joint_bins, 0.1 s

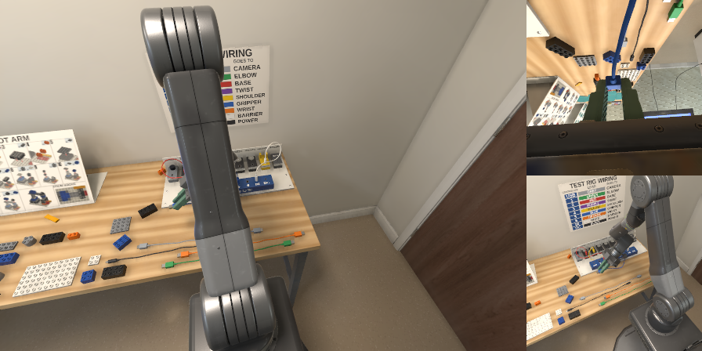R joints -4 40 99 59 60 50, 441 158 161, -6 74 -67, -100 -8 1, 16. Torso joints 530. Base. Head -12 44. Camera -89 -17 755, 70 -15 -70, -21 -98 0

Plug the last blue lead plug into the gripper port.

127 124 119 104 128 150 0 128 128 128 128 128 128
